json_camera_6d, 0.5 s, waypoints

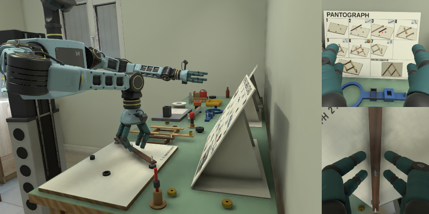R -93 133 812, 3 98 19, -84 13 -53, 28, tips 19 -22 131, 19 22 131, -19 22 131, -19 -22 131. L 244 -170 1330, 94 14 -32, -35 20 -92, 112, tips 19 66 131, 19 -66 131, -19 -66 131, -19 66 131. Base. Camera 326, -5 -98 -20
{"right": {"position": [-0.093, 0.133, 0.812], "rotation": [0.548, 0.145, -0.824, -0.836, 0.131, -0.533], "gripper": 0.028, "thumb": [0.019, -0.022, 0.131], "index": [0.019, 0.022, 0.131], "middle": [-0.019, 0.022, 0.131], "ring": [-0.019, -0.022, 0.131]}, "left": {"position": [0.244, -0.170, 1.330], "rotation": [0.065, -0.969, -0.239, -0.348, 0.202, -0.915], "gripper": 0.112, "thumb": [0.019, 0.066, 0.131], "index": [0.019, -0.066, 0.131], "middle": [-0.019, -0.066, 0.131], "ring": [-0.019, 0.066, 0.131]}, "base": [0.000, 0.000, 0.000]}

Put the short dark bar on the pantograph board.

{"right": {"position": [-0.095, 0.106, 0.806], "rotation": [0.548, 0.145, -0.824, -0.836, 0.128, -0.533], "gripper": 0.028, "thumb": [0.019, -0.022, 0.131], "index": [0.019, 0.023, 0.131], "middle": [-0.019, 0.022, 0.131], "ring": [-0.019, -0.023, 0.131]}, "left": {"position": [0.244, -0.170, 1.330], "rotation": [0.065, -0.969, -0.239, -0.348, 0.202, -0.915], "gripper": 0.112, "thumb": [0.019, 0.066, 0.131], "index": [0.019, -0.066, 0.131], "middle": [-0.019, -0.066, 0.131], "ring": [-0.019, 0.066, 0.131]}, "base": [0.000, 0.000, 0.000]}
